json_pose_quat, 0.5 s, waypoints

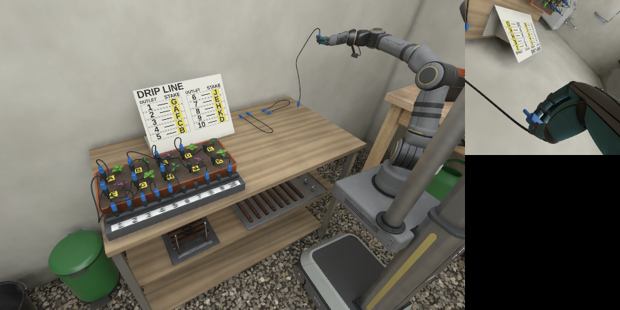R 616 14 1260, 99 13 -7, -13 99 0, 8, tips 13 28 104, 18 48 105, 3 49 105. Base. Camera -303 855 1544, 71 -32 -63, -41 -91 0
{"arm": {"position": [0.616, 0.014, 1.260], "rotation": [0.680, -0.048, 0.731, 0.045], "gripper": 0.008, "thumb": [0.013, 0.028, 0.104], "index": [0.018, 0.048, 0.105], "middle": [0.003, 0.049, 0.105]}, "base": [0.000, 0.000, 0.000]}

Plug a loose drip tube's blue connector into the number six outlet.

{"arm": {"gripper": 0.000, "thumb": [0.013, 0.044, 0.098], "index": [0.017, 0.038, 0.101], "middle": [0.003, 0.044, 0.102]}}
